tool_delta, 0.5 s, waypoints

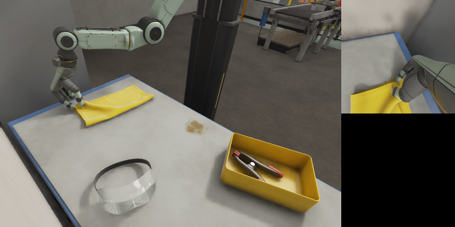R -374 496 636, 45 87 -18, -88 47 5, 10, tips 19 35 149, 21 76 149, 8 53 88, -13 49 78. Camera 525, 3 64 77, 100 -5 0

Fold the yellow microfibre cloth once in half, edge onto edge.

R502502480500500500515t500491500i498516500m500500502r500500500
